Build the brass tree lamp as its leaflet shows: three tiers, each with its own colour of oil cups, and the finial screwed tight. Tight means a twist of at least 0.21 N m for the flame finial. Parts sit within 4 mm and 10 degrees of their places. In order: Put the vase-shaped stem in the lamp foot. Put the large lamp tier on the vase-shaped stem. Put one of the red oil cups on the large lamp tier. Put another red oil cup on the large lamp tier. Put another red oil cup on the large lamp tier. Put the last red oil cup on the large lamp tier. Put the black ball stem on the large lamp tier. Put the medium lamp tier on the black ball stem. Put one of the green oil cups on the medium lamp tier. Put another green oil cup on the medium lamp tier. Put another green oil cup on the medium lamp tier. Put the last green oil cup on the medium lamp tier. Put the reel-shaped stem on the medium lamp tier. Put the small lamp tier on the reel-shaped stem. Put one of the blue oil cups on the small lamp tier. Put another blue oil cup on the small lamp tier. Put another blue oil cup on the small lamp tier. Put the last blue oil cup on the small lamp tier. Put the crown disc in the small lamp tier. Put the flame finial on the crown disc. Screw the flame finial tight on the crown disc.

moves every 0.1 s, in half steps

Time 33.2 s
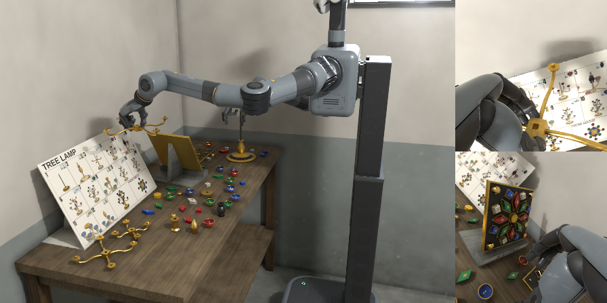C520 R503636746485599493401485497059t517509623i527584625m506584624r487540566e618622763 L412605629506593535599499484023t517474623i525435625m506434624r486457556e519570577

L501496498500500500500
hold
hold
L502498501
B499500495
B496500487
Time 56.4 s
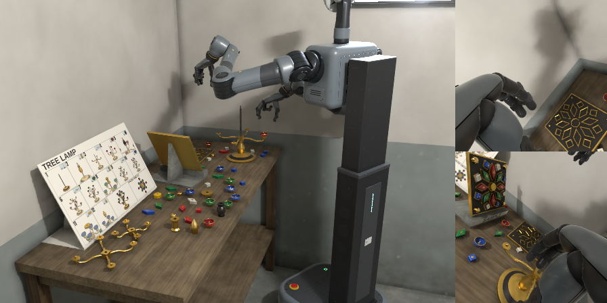C520 R544636761484599497403485520059t517509623i527584625m506584624r487540566e656629761 L469593767501600503579501439058t517490623i527416624m506416624r487460566e494576664

B500500544
R502498496 B500500549
B500500555
L499500497 B500500560
B500500565
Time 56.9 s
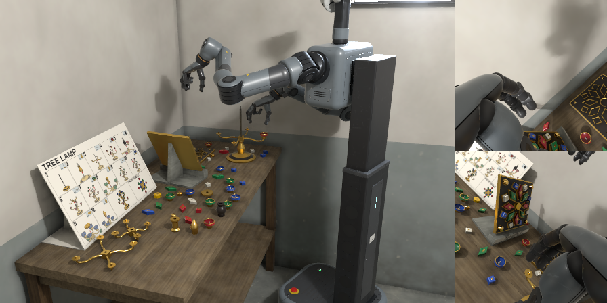C520 R531636744485599494401485501059t517509623i527584625m506584624r487540566e641629767 L457593736500600503590502456058t517490623i527416624m506416624r487460566e501576639

R499500497 B500500569
B500500573
B500500576
B500500579
B500501582
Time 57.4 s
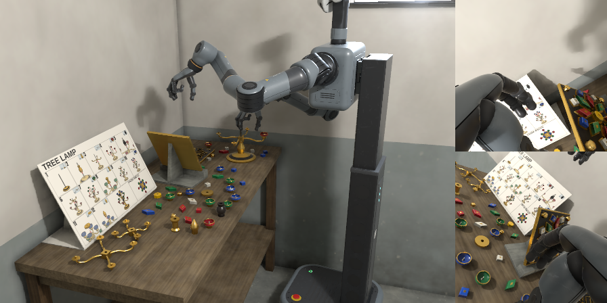C520 R519636717487599490405485474059t517509623i527584625m506584624r487540566e619629769 L450593689499600503598501482058t517490623i527416624m506416624r487460566e519576608

B500501584
R501500498500498500500 L501500498 B500501585
B499501586
B499501586
B500501585
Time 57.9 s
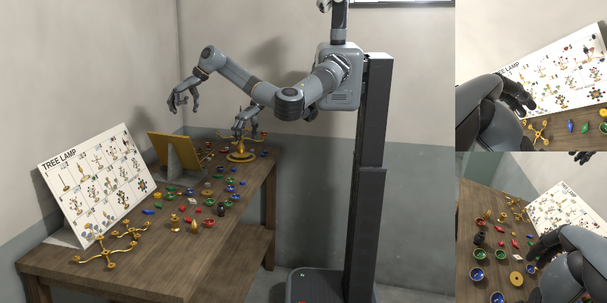C520 R515636683491599487418485444059t517509623i527584625m506584624r487540566e593629764 L458593635498600503599501514058t517490623i527416624m506416624r487460566e549576580

B500501583
B500501581
R499500502 B500501579
B500501576
B499501571
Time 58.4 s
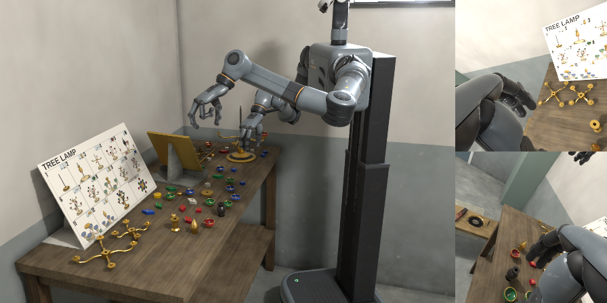C520 R521636652496599485439485422059t517509623i527584625m506584624r487540566e571629752 L481593588498600502590501543058t517490623i527416624m506416624r487460566e585576563

B499501567
B500501563
B500501559
L497500501 B499501553
R499500502 B499501547
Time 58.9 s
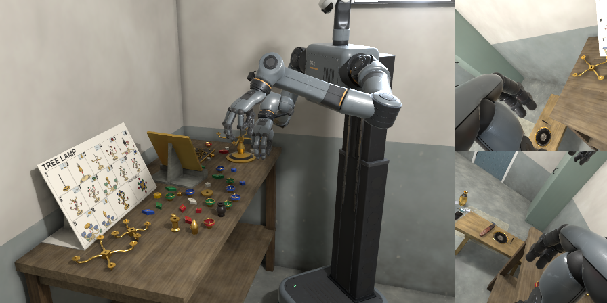C520 R532636629499599484458485410059t517509623i527584625m506584624r487540566e558629739 L508593559497600502578501563058t517490623i527416624m506416624r487460566e614576558

L500498504 B500501541
B500501534
B499501527
R497500501498502499500 L497500501 B499501521
L497500501 B500501515
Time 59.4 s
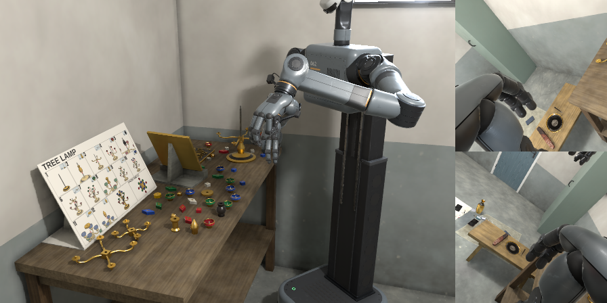C520 R540636619501599484469485406059t517509623i527584625m506584624r487540566e552629731 L525593546497600501570501572058t517490623i527416624m506416624r487460566e630576558

R499500502 L496500503 B500501507
R499500502
hold
hold
L502498501
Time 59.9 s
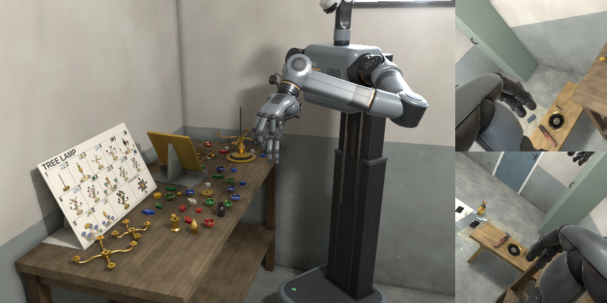C520 R540636618502599483470485406059t517509623i527584625m506584624r487540566e552629731 L526593545497600501569501573058t517490623i527416624m506416624r487460566e631577559

hold
hold
hold
R497502501 B500500500
R484510496
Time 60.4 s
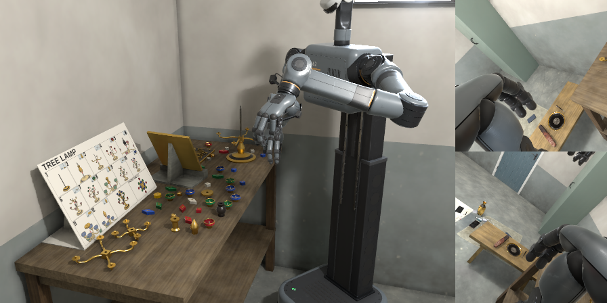C520 R540636618502599483470485406059t517509623i527584625m506584624r487540566e552629731 L526593545497600501569501572058t517490623i527416624m506416624r487460566e631577559

R468520493502498501500
R447532489504496500500
R433540486504496500500
R423548483504496500500
R417550482505496503500
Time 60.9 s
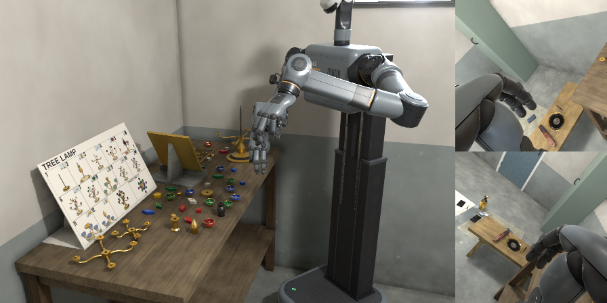C520 R525645615502599487473488404059t517509623i527584625m506584624r487540566e545627729 L526593545497600501569501572058t517490623i527416624m506416624r487460566e631577559

R415552481505494503500
R415552481506494501500
R415552481504496500500
R417552482504496502500
R417552482505496503500
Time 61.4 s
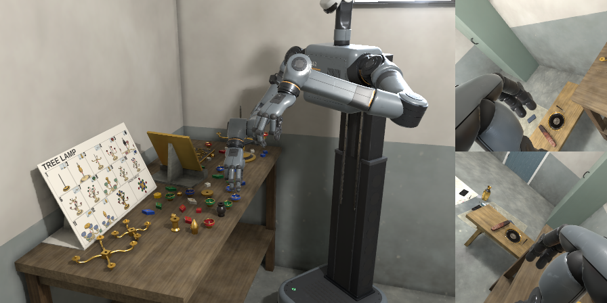C520 R502659610502600493478493403059t517509623i527584625m506584624r487540566e535621722 L526593545497600501569502572058t517490623i527416624m506416624r487460566e631577559

R415552481505496503500
R416554480505494503500
R420554481505494503500
R431554485504496502500
R446552488504496502500
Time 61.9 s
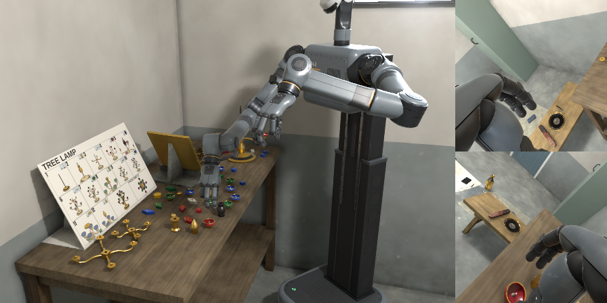C520 R480674606501600498483498402059t517509623i527584625m506584624r487540566e527612706 L526593545497600501569501572058t517490623i527416624m506416624r487460566e631577559

R466544492
R482532495502498501500
R494518499
hold
hold
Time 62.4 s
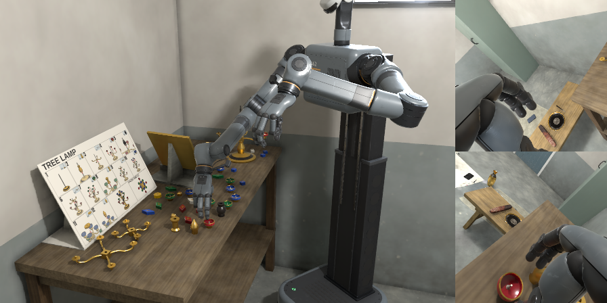C520 R475681604501600500484500401059t517509623i527584625m506584624r487540566e526608698 L526593545497600501569501572058t517490623i527416624m506416624r487460566e631577559

hold
R504510500
R508520497501500503500
R511530497
R511532497t500503500i500497500m500497500
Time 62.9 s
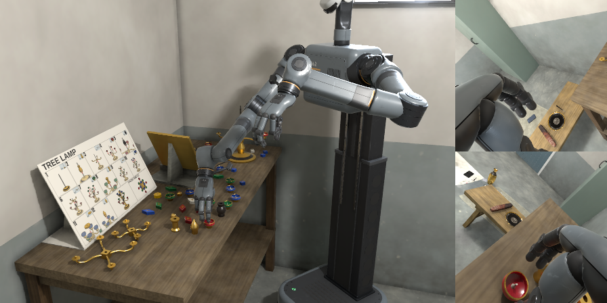C520 R476685604500600500484500401059t517509623i527584625m506584624r487540566e528608696 L526593545497600501569501572058t517490623i527416624m506416624r487460566e631577559

R507530499t500509500i499492500m500492500
R503526499500502500500t500512500i499488500m500488500
R500520500t500511500i499488500m500488500
R500512500t500501500i500499500m500499500
R500506500t500507499i500498499m500498499r500500499
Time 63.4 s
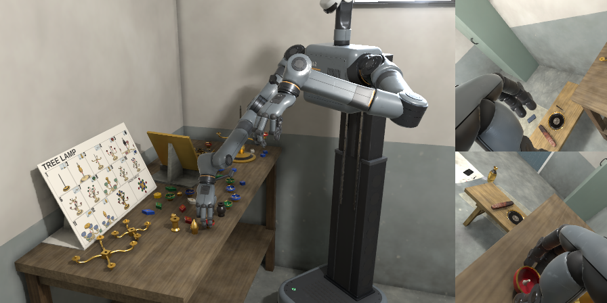C520 R477691604500600500484500401037t517519624i526572625m506572625r487540566e530607691 L526593545497600501569501572058t517490623i527416624m506416624r487460566e631577559

Rt501514497i500494498m500495498r500500497
Rt501519496i499490498m500491497
Rr500500497
Rt502517496i499489498m500491498r500500497
Rr500500497
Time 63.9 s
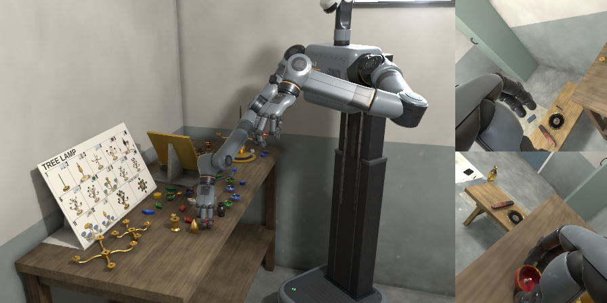C520 R477692604500600500483500401033t517522623i526572624m506571624r487540562e530607691 L526593545497600501569501572058t517490623i527416624m506416624r487460566e631577559

Ri499490498r500500497
Rt502518496r500500497
hold
hold
R500480500r500501499
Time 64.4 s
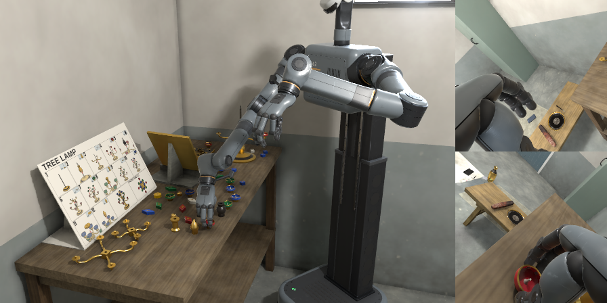C520 R477692604500600500483500401033t517522623i526571624m506571624r487540558e530607691 L526593545497600501569501572058t517490623i527416624m506416624r487460566e631577559

R501456503500498500500
R502438521500492500500
R505432543500488500500r500501499
R509438570498484499500
R513450590498482499500
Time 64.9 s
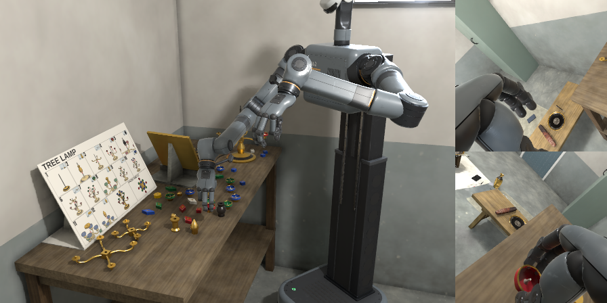C520 R478677612499600500492500400033t517522623i526571624m506571624r487542557e526612710 L526593545497600501569501572058t517490623i527416624m506416624r487460566e631577559

R513462601500482500500
R514470604501480498500
R516476605501480498500
R516480605501480498500
R515482607501480498500
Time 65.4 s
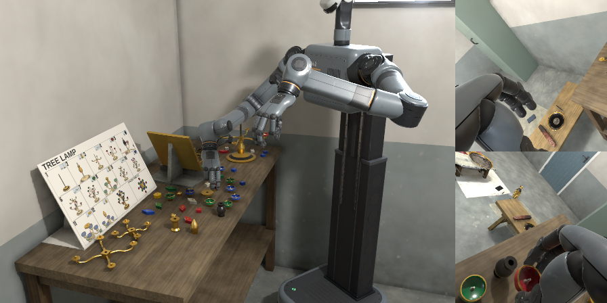C520 R482668640498600500509500400033t517522623i526571624m506571624r487542557e526613739 L526593545497600501569501572058t517490623i527416624m506416624r487460566e631577559

R515480607501482498500
R515482607501482498500
R515482607501480498500
R515482607502480496500
R515482607501482498500
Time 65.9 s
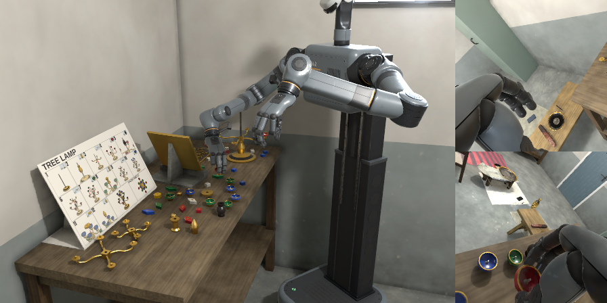C520 R487663669499600500527500404033t517522623i526571624m506571624r487542557e531605762 L526593545497600501569501572058t517490623i527416624m506416624r487460566e631577559

R515484607499482497500
R517484607499480497500
R518484606501480498500
R517486607501482498500
R518486606501482498500
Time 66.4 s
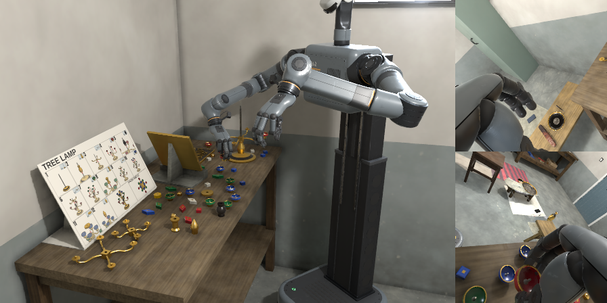C520 R492659698499600499543500410033t517522623i526571624m506571624r487542557e540593780 L526593545497600501569501572058t517490623i527416624m506416624r487460566e631577559

R518486606501482498500e532446548
R520486607500482500500
R519486608500480500500
R519488608501480498500
R519488608501482498500
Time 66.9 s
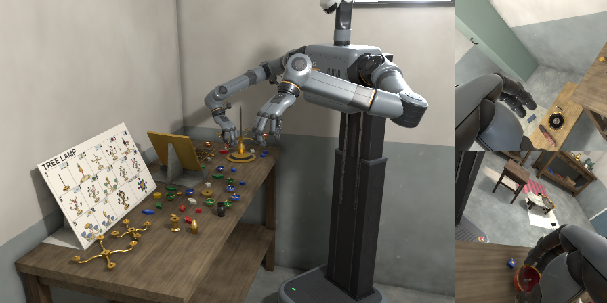C520 R497655726499600499559500419033t517522623i526571624m506571624r487542557e550580791 L526593545497600501569501572058t517490623i527416624m506416624r487460566e631577559

R521490608501482498500
R522490606501482498500
R520490598500484500500
R515492584500486500500
R512496565503488499500e516482508
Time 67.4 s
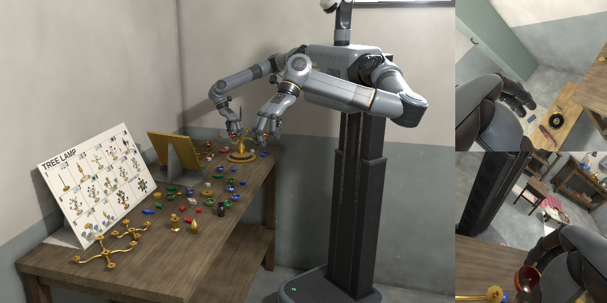C520 R503652753499600499571500429033t517522623i526571624m506571624r487542557e560574796 L526593545497600501569501572058t517490623i527416624m506416624r487460566e631577559

R509498545503492499500e509486505
R504498522e504494502
Re502498501
hold
hold
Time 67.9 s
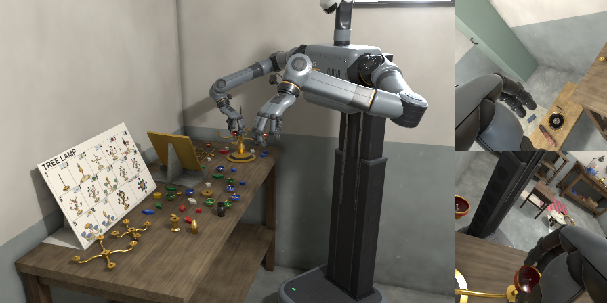C520 R504652758500600500573500432033t517522623i526571624m506571624r487542557e562572797 L526593545497600501569501572058t517490623i527416624m506416624r487460566e631577559

R496510500502500496500
R492518498501500494500
R490522497
R494522499502500496500
R498520499
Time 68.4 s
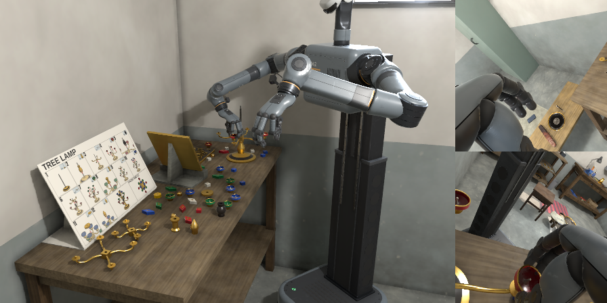C520 R503657758503600501573498432033t517522623i526571624m506571624r487542557e558575795 L526593545497600501569501572058t517490623i527416624m506416624r487460566e631577559

R500516500
R502514501
R500510500
R500506500
hold
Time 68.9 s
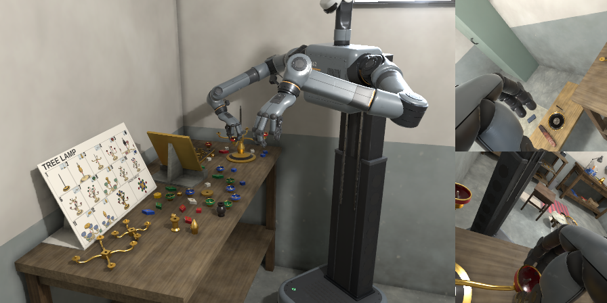C520 R503660758504600501573498432033t517522623i526571624m506571624r487542557e557576795 L526593545497600501569501572058t517490623i527416624m506416624r487460566e631577559

hold
R502500501
Rt502514497i499493499m500494498r500501500
Rt501505499i500498499m500498499
R500498500t500499500i500501500m500501500r500499500
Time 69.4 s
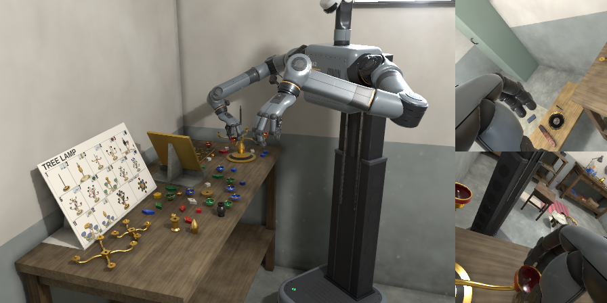C520 R503660758503600501573498432033t517522623i526572624m506571624r486543557e557576795 L526593545497600501569501572058t517490623i527416624m506416624r487460566e631577559

Rt500499500i500501500m500501500r500499500
Rt500498500i500502500m500502500
Rt500498500i500502500m500502500
Rt500494500i501505500m500506500r500500502
Rt500490500i501509500m500510500r500499505
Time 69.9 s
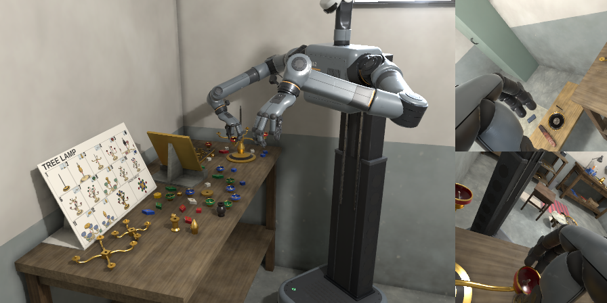C520 R503660758504600501573498432041t517518623i526576624m506575624r487542557e557576795 L526593545497600501569501572058t517490623i527416624m506416624r487460566e631577559

Rr500499505
Rr500499506
Ri500502500r500500505
R500496500r500500504
R500478500
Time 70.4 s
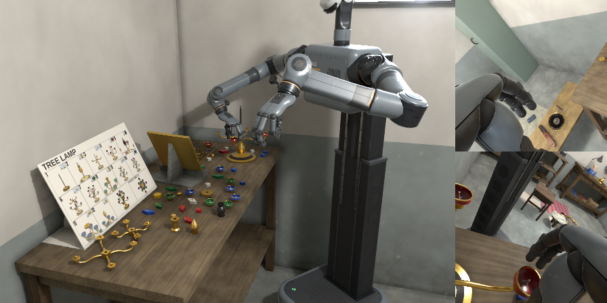C520 R503660758504600501573498432058t517510623i527583624m506584624r487540566e557576795 L526593545497600501569501572058t517490623i527416624m506416624r487460566e631577559

R500460500500502500500e504474506
R499452502500512500500
R496454507500524500500
R494456517500532500500
R488460528500536500500
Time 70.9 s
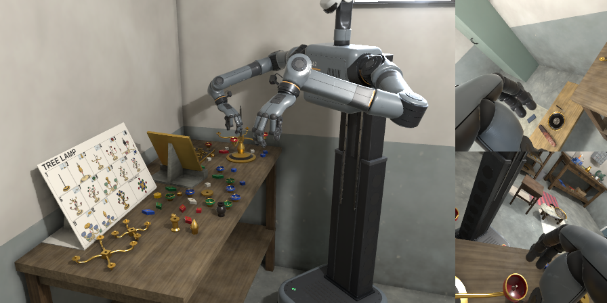C520 R502648760503600501562499421058t517509623i527584624m506584624r487540566e562571797 L526593545497600501569501572058t517490623i527416624m506416624r487460566e631577559

R484472537500536500500
R480484544500536500500
R476492546502538501500e516498504
R476498546502538501500
R478504547502536501500
